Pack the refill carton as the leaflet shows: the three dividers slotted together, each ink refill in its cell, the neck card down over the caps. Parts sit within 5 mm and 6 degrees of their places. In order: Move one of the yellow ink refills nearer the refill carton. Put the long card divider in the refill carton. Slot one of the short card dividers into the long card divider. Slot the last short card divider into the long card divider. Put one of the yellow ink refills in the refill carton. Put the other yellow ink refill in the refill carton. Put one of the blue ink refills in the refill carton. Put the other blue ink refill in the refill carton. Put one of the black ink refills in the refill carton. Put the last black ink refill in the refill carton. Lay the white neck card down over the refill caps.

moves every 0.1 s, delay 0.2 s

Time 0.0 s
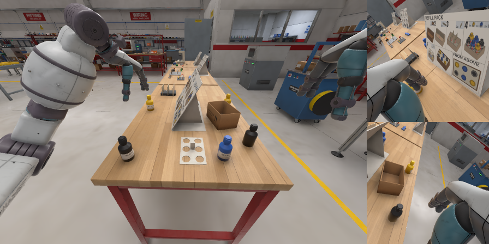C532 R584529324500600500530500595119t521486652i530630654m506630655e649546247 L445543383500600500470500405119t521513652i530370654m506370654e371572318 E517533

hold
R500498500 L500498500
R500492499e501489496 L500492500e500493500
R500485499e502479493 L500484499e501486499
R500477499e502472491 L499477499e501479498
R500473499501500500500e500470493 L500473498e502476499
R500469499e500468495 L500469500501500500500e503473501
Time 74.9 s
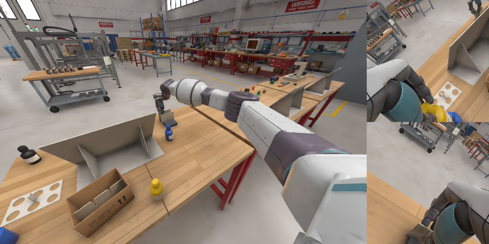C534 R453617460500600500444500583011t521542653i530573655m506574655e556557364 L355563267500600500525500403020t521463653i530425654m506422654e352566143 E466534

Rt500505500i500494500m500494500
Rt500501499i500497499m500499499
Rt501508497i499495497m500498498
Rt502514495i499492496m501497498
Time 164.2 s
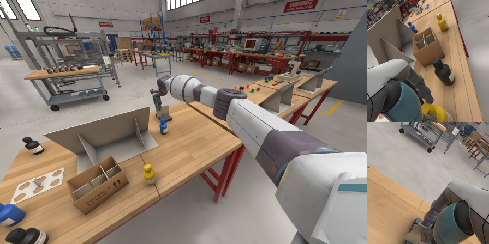C534 R448610467500600500445500583000t521548653i529566654m506566654e545553365 L348611262500600500447500416021t522465653i530424654m506423654e354548133 E466534

R514459481e531481501
R517458475499498500500e535483500
R520464469499496500500e542487497
R523473465499493500500e545491495
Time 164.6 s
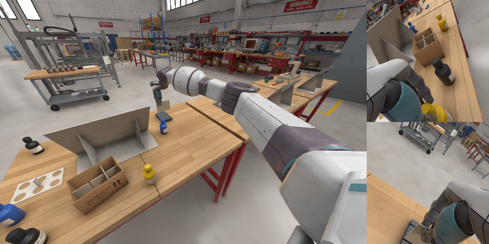C534 R451597462500600501445500583000t521548653i529566654m506566654e553548365 L348611262500600500447500416021t522465653i530424654m506423654e354548133 E466534

R526483458499490500500e551496492
R528488453499488500500e554498489
R531495449498487500500e554501487
R533496449498487500500e553502484 L500499499t500488497m501506497
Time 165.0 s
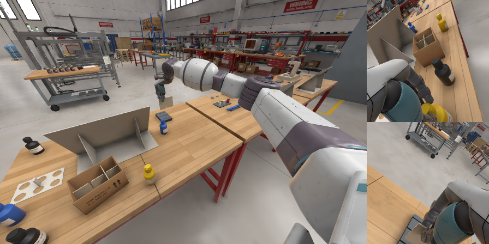C534 R462585446500600501436499577000t521548653i529566654m506566654e577544362 L348611262500600500447500415021t522465653i530424654m506423654e354548133 E466534

R532498449498487500500e549502483 L499497499
R529498448498487500500e547500481 L499495500
R527499447498486499500e542500481 L500493500
R526497447498486500500e540499480 L499489500
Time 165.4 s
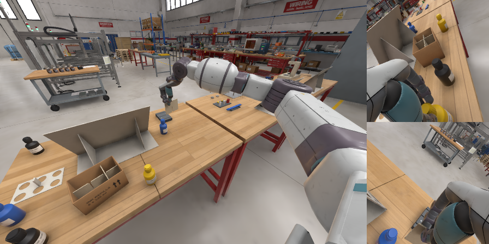C534 R473583428500600502425499566000t522548653i529567654m506566654e593544357 L348611261500600500447500415021t522465653i530424654m506423654e355548132 E466534

R527497449498486500500e539497479 L499486501
R528499450498487500500 L500484501i500506499m500507498
R523498450498486500500 L501480501t501486496i500507498
R515499448498484500500 L501477501t501485496m500508497
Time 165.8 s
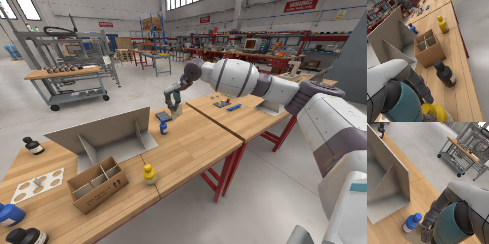C534 R485582404500600502413499549000t522548653i529567654m506566654e614543346 L348606262500600500446500416021t522465653i530424654m506423654e355547133 E466534

R502500448498482499500 L502475501
R489501450499481499500 L501471502e498494502
R480501451499480500500 L501470503
R475502451498480500500 L501469504
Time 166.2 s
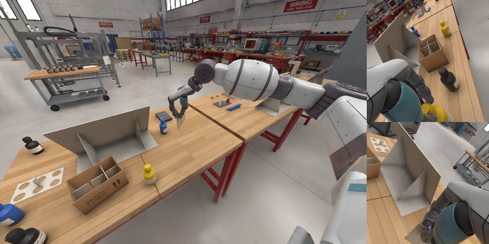C534 R489581384500600501404500529000t522548653i529567654m506566654e621543342 L349596262500600500447500415020t522464653i530425654m506423654e354546133 E466534

R469502453498480500500e478500515 L503473503
R463501456499481501500 L503476504500501500500
R458502461499482501500 L505482507500503500500
R456505465499482501500 L507489511500505500500
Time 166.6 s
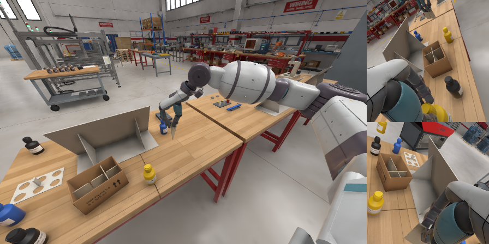C534 R479582365500600501400500502000t522548653i529567654m506566654e613544347 L349585263500600500447500416020t522464653i530425654m506423654e353545135 E466534

R453504467499482502500 L509493515500506500500
R452503466499483502500e452505522 L511498518500507500500
R452501466499483502500e450504520 L513501519500508500500
R451500467500483502500e447504519 L513502519500508499500
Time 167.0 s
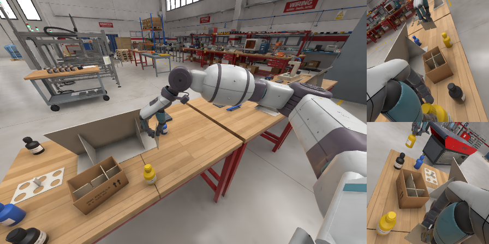C534 R461584350498600500403498477000t522548653i529567654m506566654e595547356 L353581268500600500441500419020t522464653i530425654m506423654e350548142 E466534

R450499468500483503500e444506516 L513501518500508500500
R450502469500484502500e442507514 L514502518500508500500
R450500469500484502500e439506510 L515498520501508500500
R452504469499483502500e439508507 L515501520500508500500
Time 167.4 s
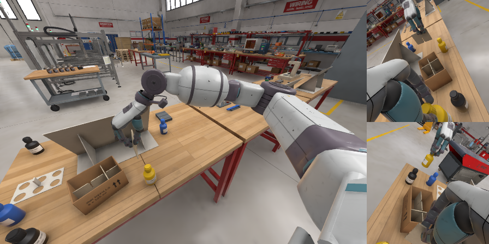C534 R441584337496600500411496454000t522548653i529567654m506566654e572548363 L358582275500600500432500427020t522464653i530425654m506423654e347551152 E466534

R454505470500485503500e444508504 L513500520500508500500
R459508471500487502500e451509502 L513501519500508500500
R465508472500491502500e456508499 L513499519500507500500
R470508474500494501500e464505498 L513498520500507500500
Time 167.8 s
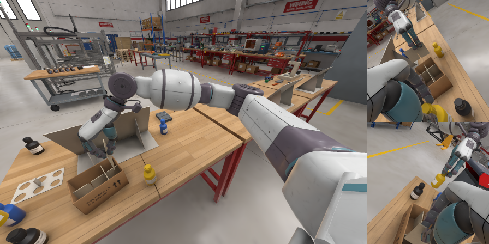C534 R424585326494600498422494438000t522548653i529567654m506566654e554551365 L363582283500600500425500434020t522464653i530425654m506423654e345554160 E466534

R477510478 L513499518500507500500
R483511483 L512500515500506500500
R490509488 L508500511501504500500
R494506492 L505500508501503500500
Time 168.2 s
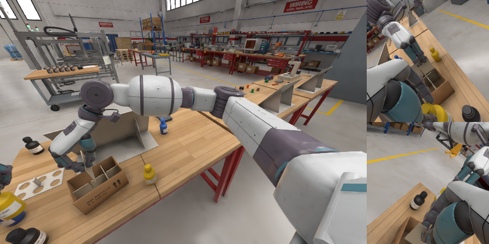C534 R411589315494600498428494430000t522548653i529567654m506566654e538553364 L368582290500600500418500442020t522464653i530425654m506423654e344556171 E466534

R498502496
hold
hold
R500500500 Lt499486496m501508496
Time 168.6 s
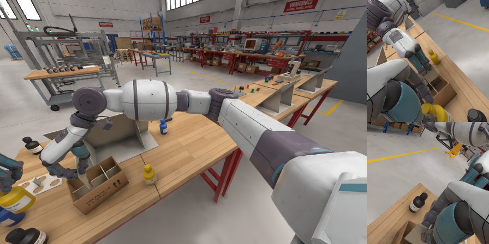C534 R408591312494600498428494431000t522548653i529567654m506566654e535554364 L370582294500600500416500446020t522464653i530425654m506423654e343557176 E466534

hold
hold
R500500500500499501500
R500501500501497501500
